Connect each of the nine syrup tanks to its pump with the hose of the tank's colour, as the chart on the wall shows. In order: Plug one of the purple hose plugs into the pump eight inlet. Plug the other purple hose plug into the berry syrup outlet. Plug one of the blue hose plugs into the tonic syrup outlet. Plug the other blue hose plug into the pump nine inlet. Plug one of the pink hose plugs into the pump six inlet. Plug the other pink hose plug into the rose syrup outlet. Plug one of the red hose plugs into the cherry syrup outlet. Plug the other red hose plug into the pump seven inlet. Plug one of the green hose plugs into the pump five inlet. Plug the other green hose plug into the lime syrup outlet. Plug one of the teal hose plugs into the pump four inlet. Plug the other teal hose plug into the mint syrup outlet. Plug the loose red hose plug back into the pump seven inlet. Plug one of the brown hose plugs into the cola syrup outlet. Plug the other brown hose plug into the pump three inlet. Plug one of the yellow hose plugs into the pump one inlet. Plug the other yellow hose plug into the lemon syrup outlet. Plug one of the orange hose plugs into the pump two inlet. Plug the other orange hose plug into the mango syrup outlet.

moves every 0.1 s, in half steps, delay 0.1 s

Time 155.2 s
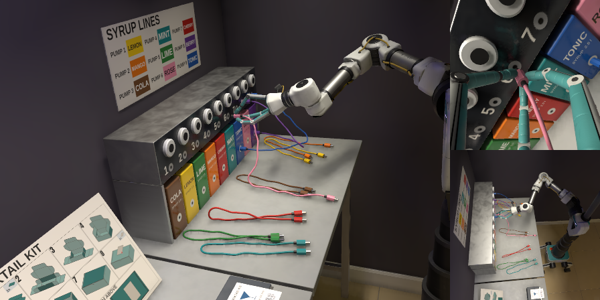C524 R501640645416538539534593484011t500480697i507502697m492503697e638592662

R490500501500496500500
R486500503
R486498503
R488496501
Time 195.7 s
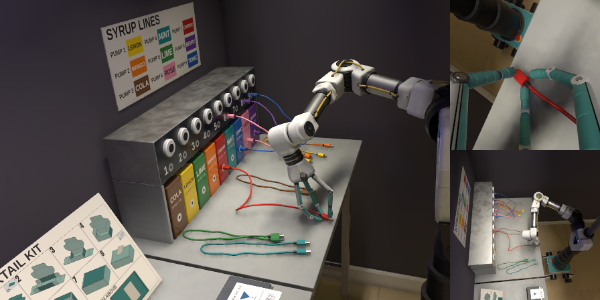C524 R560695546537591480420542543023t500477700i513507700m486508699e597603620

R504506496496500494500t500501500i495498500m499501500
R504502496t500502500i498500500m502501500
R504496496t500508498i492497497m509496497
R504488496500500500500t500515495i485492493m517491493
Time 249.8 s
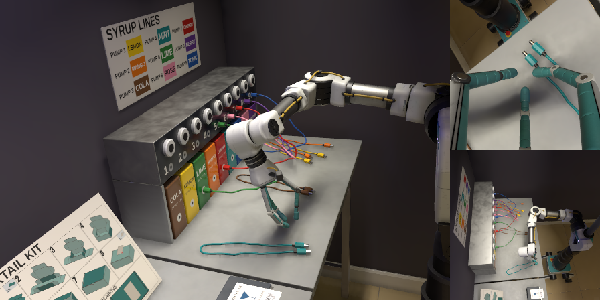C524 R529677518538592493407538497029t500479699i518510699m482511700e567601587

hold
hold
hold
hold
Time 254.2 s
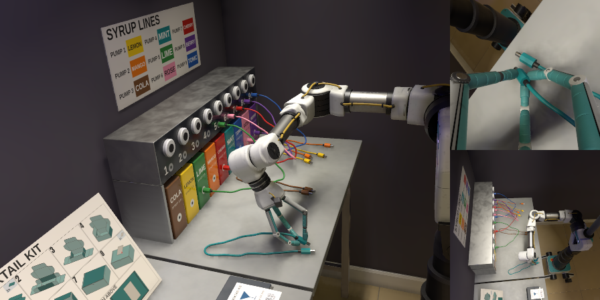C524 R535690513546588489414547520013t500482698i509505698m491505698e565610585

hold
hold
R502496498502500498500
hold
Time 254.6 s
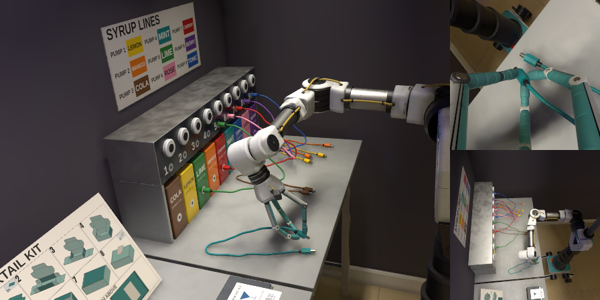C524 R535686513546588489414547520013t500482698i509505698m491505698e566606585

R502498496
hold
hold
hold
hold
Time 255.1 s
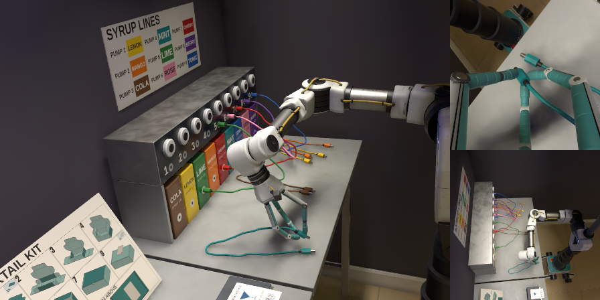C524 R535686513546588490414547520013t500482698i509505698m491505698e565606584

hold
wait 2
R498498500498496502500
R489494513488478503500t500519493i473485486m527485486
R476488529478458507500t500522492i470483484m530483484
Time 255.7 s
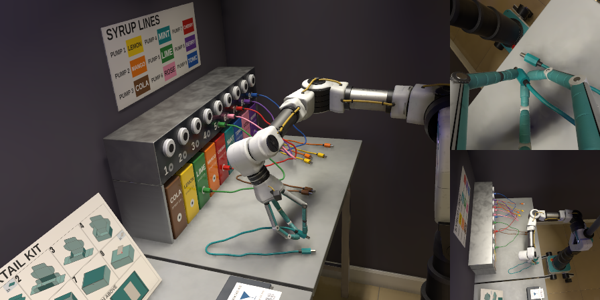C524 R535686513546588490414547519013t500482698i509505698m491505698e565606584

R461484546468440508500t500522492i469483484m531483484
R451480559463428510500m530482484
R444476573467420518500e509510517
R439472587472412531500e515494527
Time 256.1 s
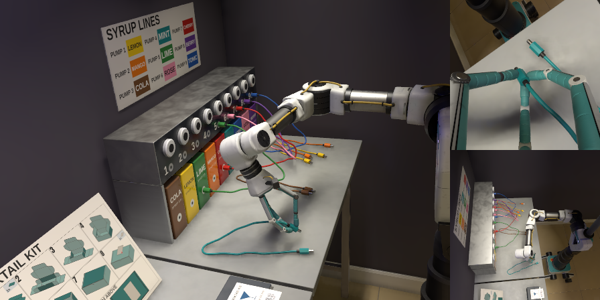C524 R529684520546588489411544485012t500483697i509504698m492504698e566609586

R436466603481404547500e533480552
R434462615491396560500e548474571
R435460623504390566500e562470583
R439462627516386571500e579474596
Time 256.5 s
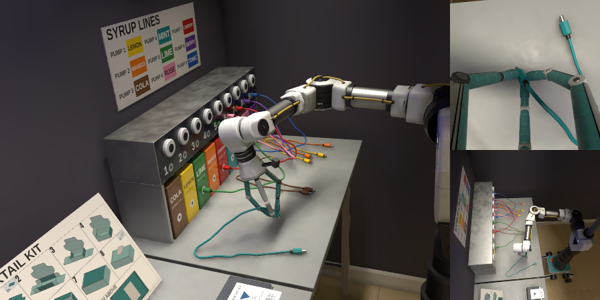C524 R517680536526596498424520438012t500482697i508504698m492504698e570607593

R447460631528384570500e589478599
R453456632540382568500e601484602
R463450632553384563500e609486598
R469444629565388560500e621490597
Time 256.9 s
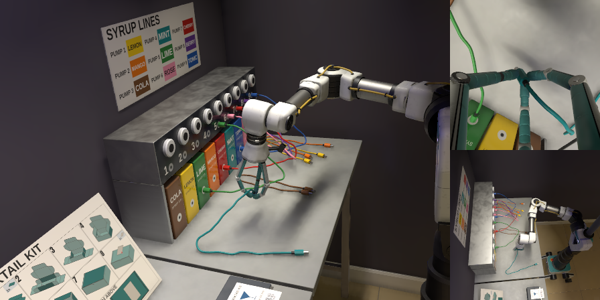C524 R506674558484598515468510406012t500482697i508504698m492504698e582603608

R473432627575394556500
R477422621583402551500
R476412613592412545500
R472408609596422539500
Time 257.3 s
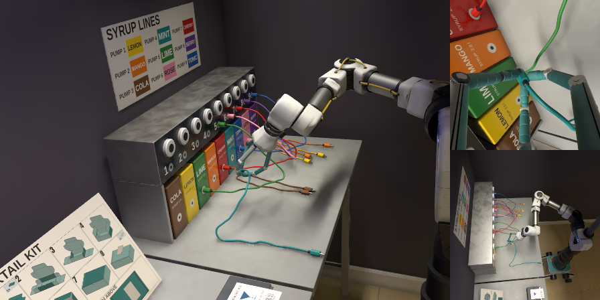C524 R499665577448581528510538408012t500483697i508504698m492504698e600602622

R465408596595430529500
R459410586591440517500m531483483
R454420572582448500500
R455434558573456488500e524452501
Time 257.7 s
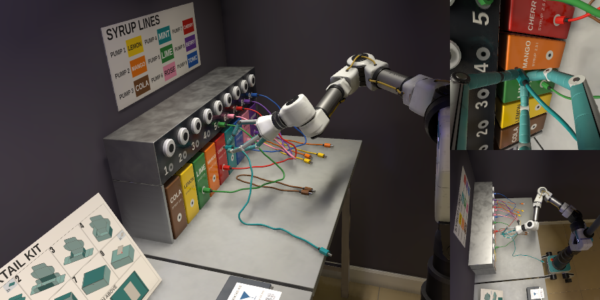C524 R492649594423553535529579446011t500483697i508504698m492504698e614601629

R462450540551470487500e510458497
R473466525531484490500
R485480511
hold
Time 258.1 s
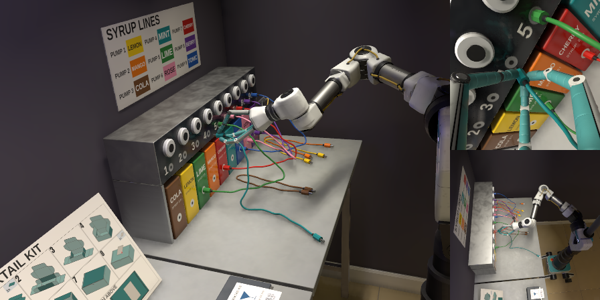C524 R484640602419545536541589481011t500483697i508504698m492504698e616595629

R498494500
hold
hold
R500496498
hold
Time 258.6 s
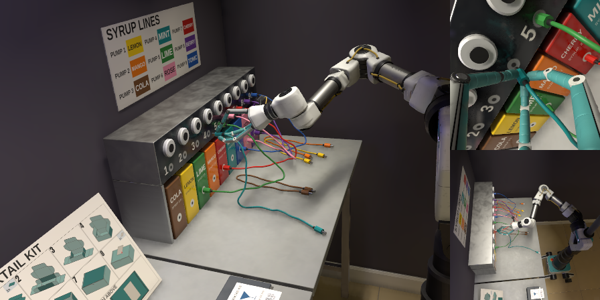C524 R484639603419545536542589482011t500483697i508504698m492504698e616594628

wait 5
Ri471482484
R494498500
R488498501500500498500
R484498503
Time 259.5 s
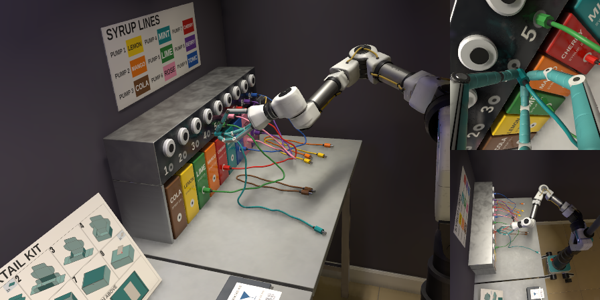C524 R483640603419545536542589482012t500482697i509504698m492504698e616594628

R486496503
R488496501
R490496501
R490498501
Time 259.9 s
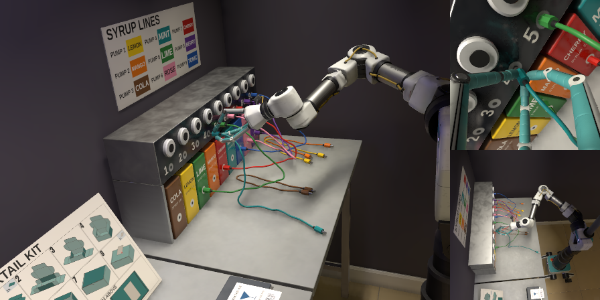C524 R481640604419546536542589482011t500482697i509504698m492504698e614594628

R488498501
R488498503
R488500505
R488500503
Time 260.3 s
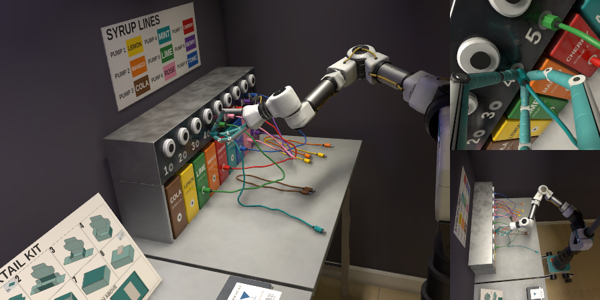C524 R480640604419546536542589482011t500483697i509504698m492505698e613594627

hold
hold
hold
hold
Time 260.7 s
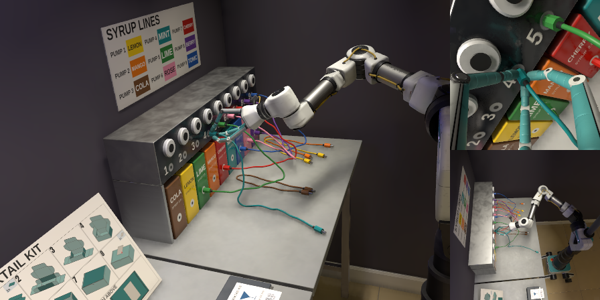C524 R479640605419546536542589482011t500483697i509505698m492505698e613594627

R492500504t500525491i465479480m535478480
R486500507t500530488i460476475m540476475
R481500509t500531487i459476474m541475473
R477502511i459475474
R477502513t500529489m541473473
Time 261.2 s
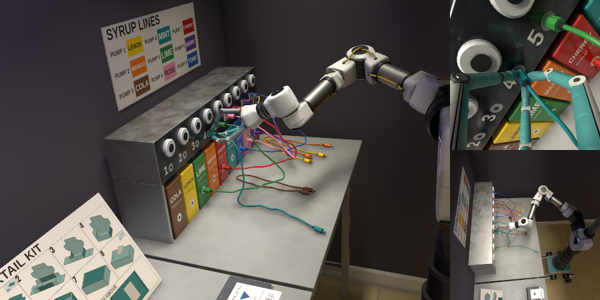C524 R478639605419546536542589482010t500485696i508506698m493506698e612594627

R477504513t500527490i459473473
R477504513t500528489i459474474m540473474
R486504507
R492504504
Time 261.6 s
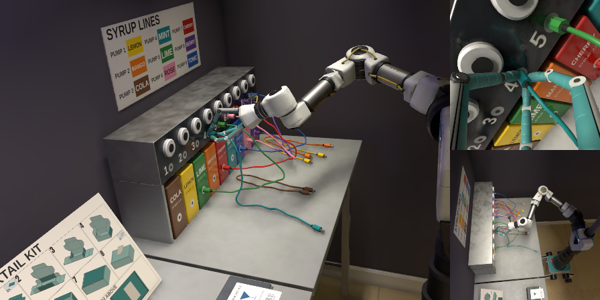C524 R476639606419546536542589482010t500486695i507507698m493507698e611594627

R498502498
R504502496
R506500492
R506500492
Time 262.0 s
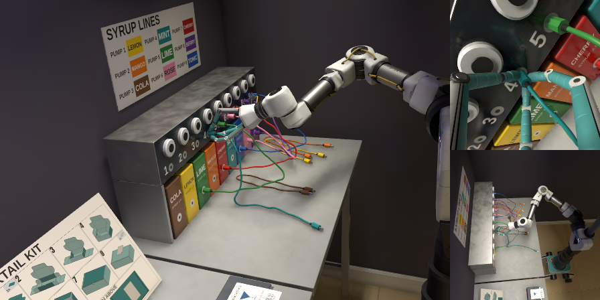C524 R477639606419546536542589482010t500485695i507507698m493507698e612594627

hold
hold
Rt500530488i459476474m540475474
hold
hold
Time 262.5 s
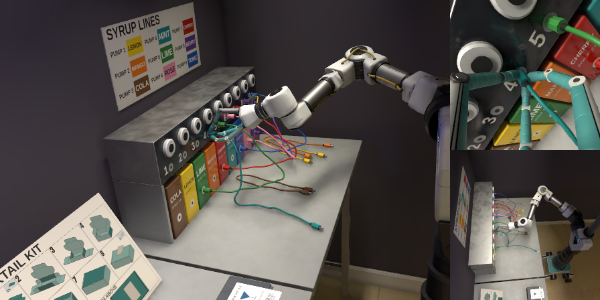C524 R477639606419546536542589482010t500485696i508506698m493506698e612594627

hold
R502498496
R498498498t500523491i468481482m531481482
Rt500508498i489493496m511493496
Rt500499500i501500500m499500500
Rt500499500i501500500m499500500
Rt500498500i501501500m499500500
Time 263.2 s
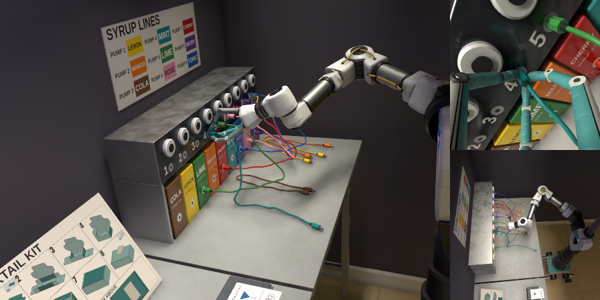C524 R477639606419546536542589482014t500483696i509507699m492507699e612594627

Rt500498500i501501500m499501500
Rt500496500i503502499m497502499
hold
Ri502501500m497501500
Rt500498501
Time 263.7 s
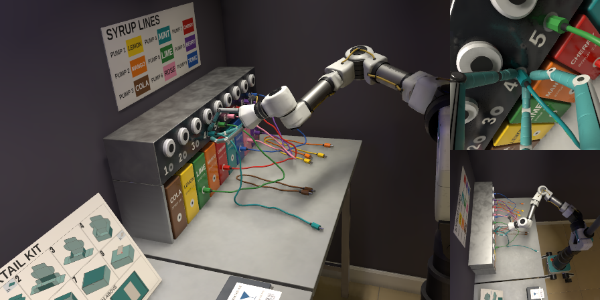C524 R477640606419546536542589482019t500480696i512509698m490509698e612594627

R502494496
R514488493
R527482485
R545474478t500498500i502501500m498501500
R558466471t500497502i507503501m493503501e539482512
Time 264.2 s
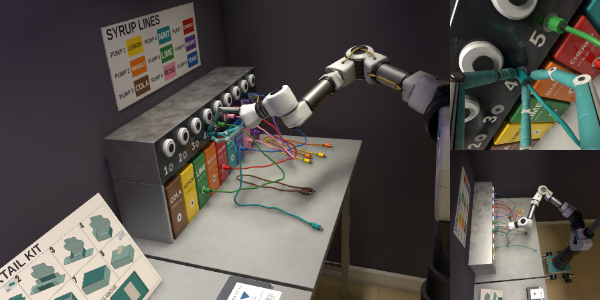C524 R478639605419546536542589482023t500478697i513509698m488509698e613594627

R570460464496502502500t500498502e545480512
R580456458490504503500t500497503i503500501m497500501
R593452453468516504500t500502501
R603448450444528507500t500503500
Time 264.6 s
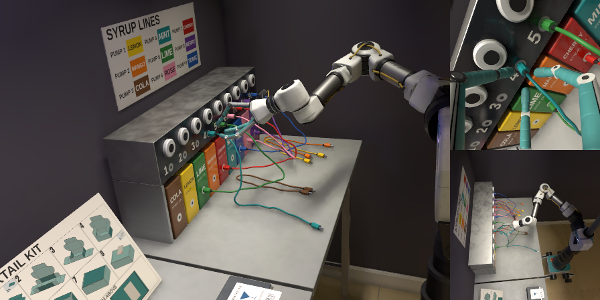C524 R488634601419546536541589480034t500475699i519512699m481512699e619591629

R605448448422540504500t500501500i499499500m501499500
R601450447408550499500t500508498i488493497m511493497e550470505
R599460443400558493500t500501500i499500500m499500500e542464500
R600472437396566488500t500506499i494497498m506497498e536462498
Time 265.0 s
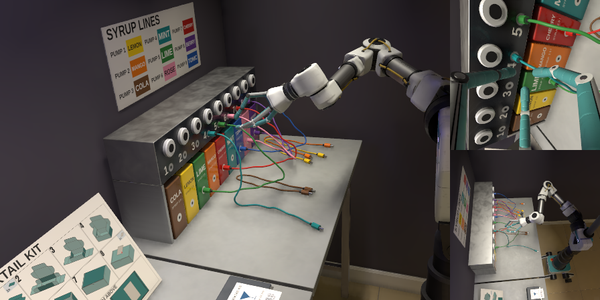C524 R503627594423556532533576444026t500478699i516509699m485509699e627588631

R602494429397574484500t500498501i506504501m494504501e524468495
R600512421399580480500m496502501e516478497
R597534415401588475500e504480494
R591548409406596469500i502501501
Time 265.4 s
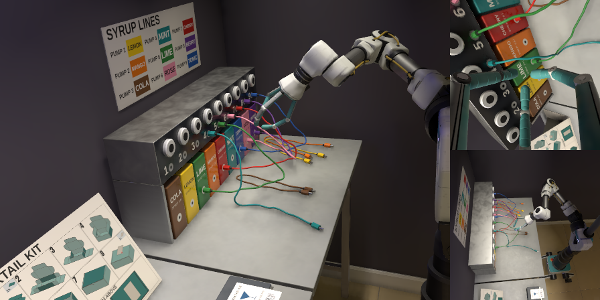C524 R520626584438575520508532405026t500480699i516510699m484510699e631583630

R583558406410604463500
R575564406416608457500
R563572409424612454500e461496488
R553580415433616448500e455500488
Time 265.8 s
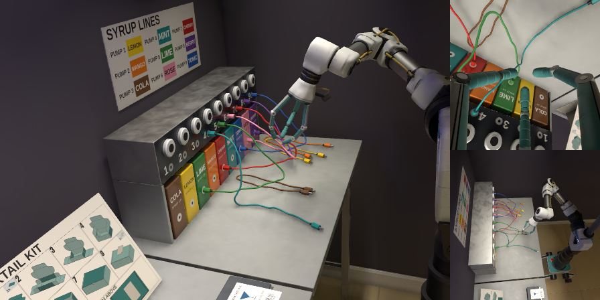C524 R534635569460591506459487410029t500479699i518511700m482510699e628580629

R540590420443618445500e447504485
R534600428451618441500e445514487
R523610437461618438500e437526487
R517616449469616436500e437534487
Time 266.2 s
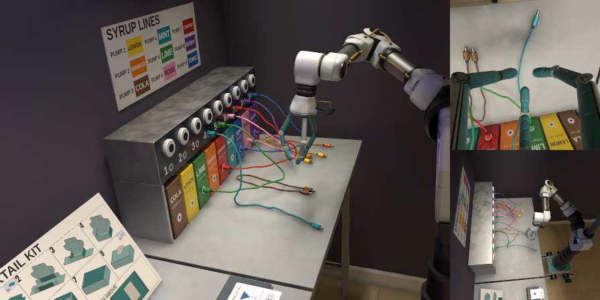C524 R544649556486599490411483457029t500479699i518511700m482510699e619580626

R508618458478612435500e433542484
R504614468485608435500e435542482
R499600478495604440500e443538483
R499584484503600446500e455524484
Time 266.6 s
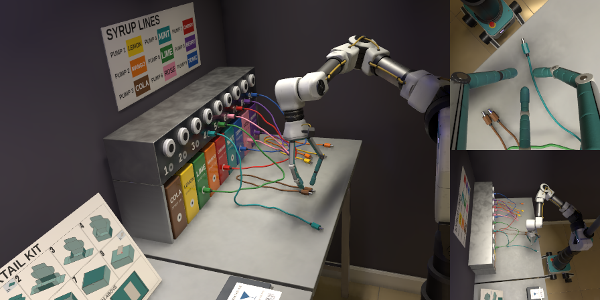C524 R547667548511597477402515516029t500479699i518511700m482510699e609585623

R501560490510596456500
R500540492516588465500
R500522496513564477500
hold
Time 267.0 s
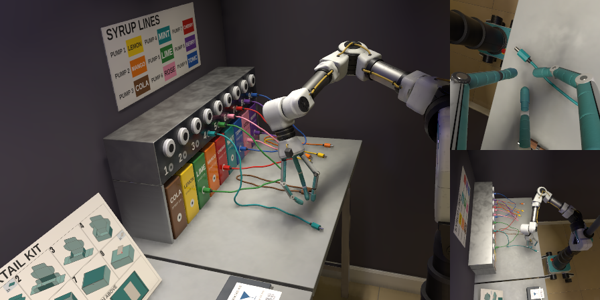C524 R548679546523593471430536562029t500479699i518511700m482510699e602587620

hold
hold
hold
R502498496
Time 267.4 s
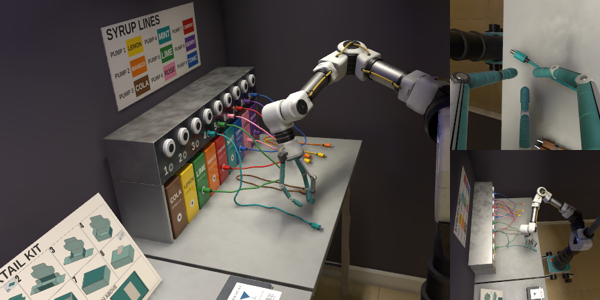C524 R547680546523593470443538573029t500479699i518511700m482510699e602587620

R502502494
R505518480502496500500
R510538464502492500500
R513554449500490500500
R513562447500490502500e463524482
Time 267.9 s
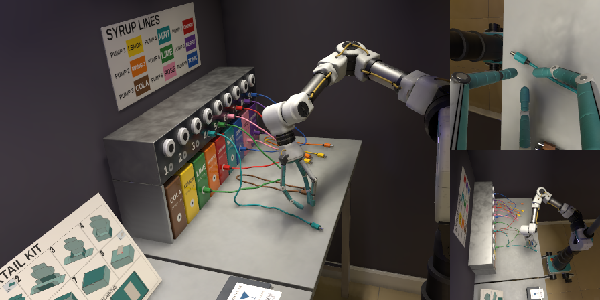C524 R548682544524593471442537573029t500479699i518511700m482510699e600588619

R510556458500492502500
R507548474
R505538488
R502534494
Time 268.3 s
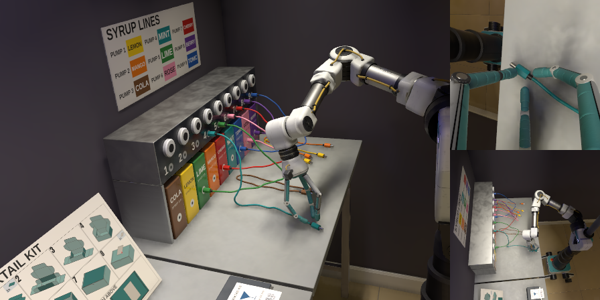C524 R550691538525593472439537570029t500479699i518511700m482510699e595591616

R504522494
R507512490
R511508487t500501501
R511508487500500500500t500499501i498498500m502499500
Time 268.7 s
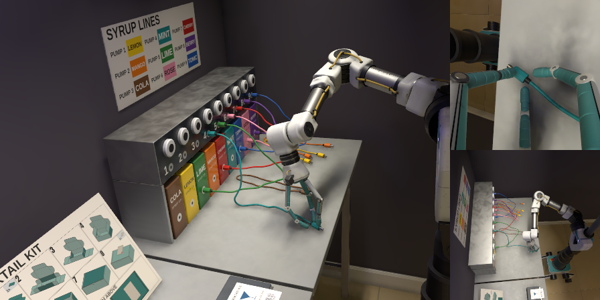C524 R550695537525593472439537569030t500478699i518511700m482510699e594593616

R509510490492500494500i496497500m504498500
R506512492485500487500i496497500m504498500
R504510494485500487500t500499500i495498500m504498500
Ri496498500m504498500
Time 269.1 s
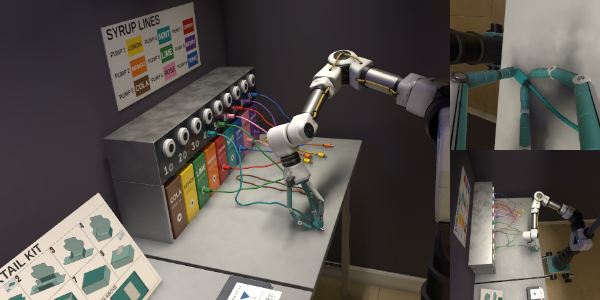C524 R551695536527591469440541568025t500477699i514507699m485508699e594595616

Ri496499501m503499501
R504502496i500502501m499502501
R504496496t500507498i494498498m506498498
R504488498t500514496i486494494m513494495
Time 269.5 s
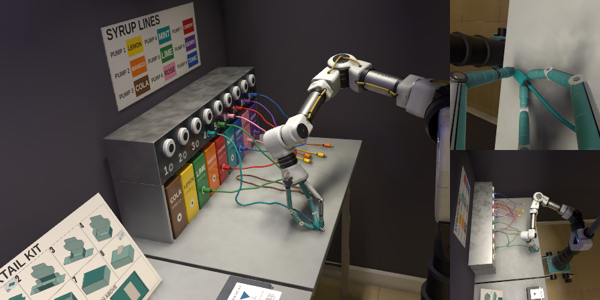C524 R552696535530589465441546566020t500475699i511505699m488505699e594597617

R502476498t500517495i480490491m519490492
R500462498m518489492
R500450498i483489492m518489492
R500444496e510470501
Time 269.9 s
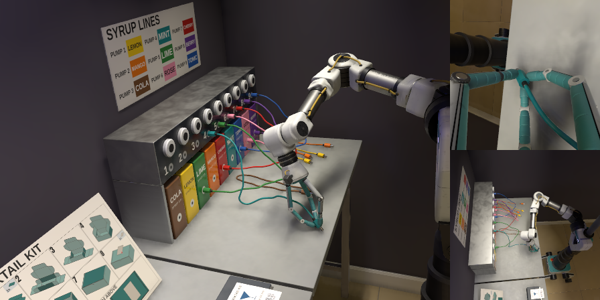C524 R552693535530589465441546566012t500482697i507504698m491505698e594596617

R502456496
R502472496
hold
hold
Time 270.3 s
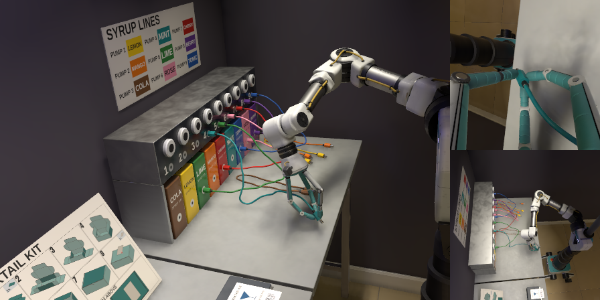C524 R552686535530589465441546566012t500482698i507504698m491505698e596592617

R500496498
hold
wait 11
Rt500511497m518489491
hold
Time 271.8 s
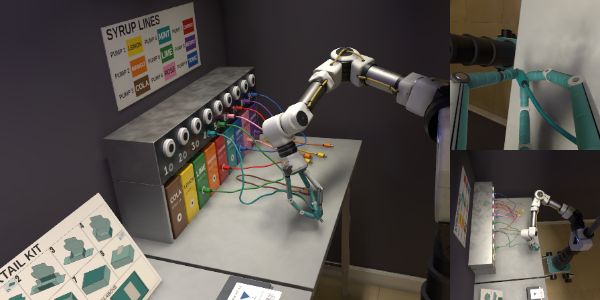C524 R552686535530589465441547566012t500482698i507504698m491505698e596592617

hold
hold
hold
hold
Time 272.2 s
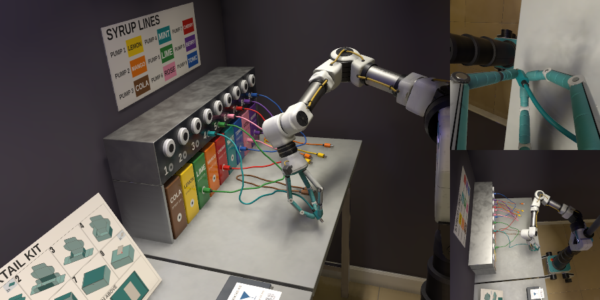C524 R552686535530589465441547566012t500481698i508503698m491504697e596592617

Ri482492492
hold
hold
hold
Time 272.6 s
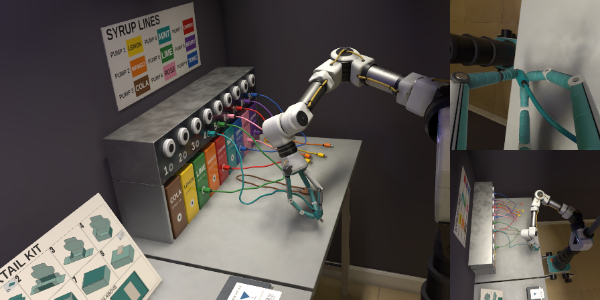C524 R552686535530589465441547566012t500481698i507504698m491504697e596592617

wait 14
R504478504493476510500
R505456514485452519500t500518494i474486487m526484486
R508432529476430529500t500521493i471484485m530482484
R514416543474418533500i471484484m530482483
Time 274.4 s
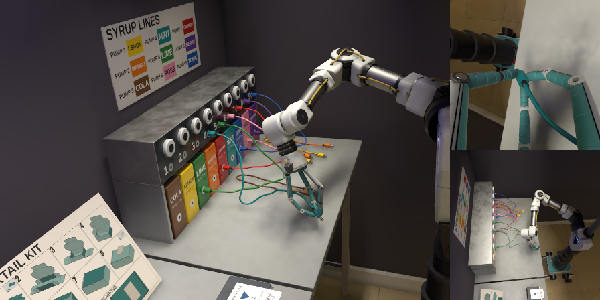C524 R552684536530589465434546559011t500481698i507503698m491504697e597592618

R519404561478412541500e570490538
R524398579485408549500t500522492e590482543
R529394602497402556500t500522493e606474544
R533398622509398559500e622476545
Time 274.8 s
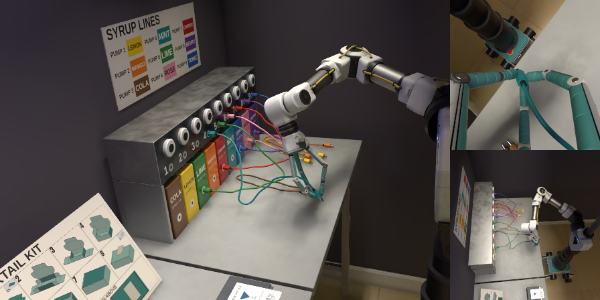C524 R553672543528590466410537524010t500481698i506503697m492503697e606591623

R535406638523392557500
R534416648535386552500
R530430654548380545500
R525444658558376537500
